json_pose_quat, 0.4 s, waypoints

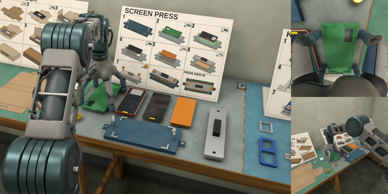R 648 315 16, 0 0 -100, 49 87 0, 148, tips 0 -84 157, 84 0 157, 0 84 157, -83 0 158. Camera 21 -275 647, 67 43 -60, 55 -83 2
{"arm": {"position": [0.648, 0.315, 0.016], "rotation": [0.001, 0.251, 0.968, -0.001], "gripper": 0.148, "thumb": [0.000, -0.084, 0.157], "index": [0.084, 0.000, 0.157], "middle": [0.000, 0.084, 0.157], "ring": [-0.083, 0.000, 0.158]}}

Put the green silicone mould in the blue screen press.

{"arm": {"position": [0.648, 0.316, 0.018], "gripper": 0.134, "thumb": [0.000, -0.072, 0.157], "index": [0.071, 0.000, 0.157], "middle": [0.000, 0.072, 0.157], "ring": [-0.072, 0.000, 0.158]}}
